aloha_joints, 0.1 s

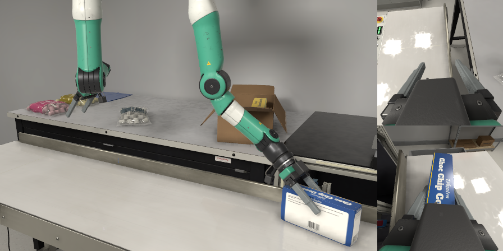R joints 87 0 52 -78 -22 96, -72 -572 77, -33 -70 -63, -90 43 0, 54. L joints 25 -19 119 148 77 -123, 180 422 223, 10 62 -78, 99 -16 0, 80. Torso joints 495. Base. Camera -1082 -534 581, 91 32 -27, 33 -94 -1
[0.436, -0.333, 2.075, 2.583, 1.351, -2.153, 1.00, 1.525, 0.008, 0.905, -1.369, -0.381, 1.672, 0.68, 0.495, 0.000, 0.000, 0.000]

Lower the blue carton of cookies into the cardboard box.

[0.436, -0.333, 2.075, 2.583, 1.351, -2.154, 1.00, 1.528, -0.005, 0.938, -1.320, -0.385, 1.617, 0.66, 0.495, 0.000, 0.000, 0.000]
